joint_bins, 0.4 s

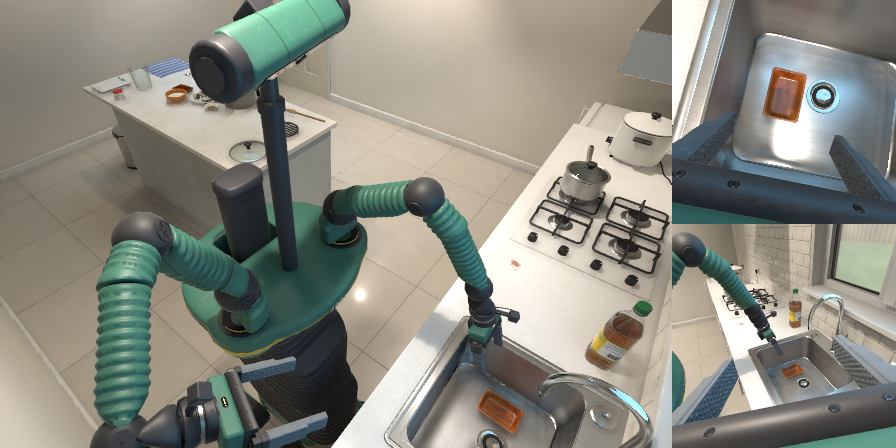R joints 104 24 61 101 46 95 54, 393 -311 1416, 40 86 -31, 92 -35 19, 110. L joints -4 49 -13 103 61 12 119, 594 244 990, 38 0 -93, 0 -100 0, 110. Torso joints 805. Base. Camera 619 -498 2054, -47 57 -68, 77 64 0

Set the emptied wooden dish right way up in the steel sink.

done
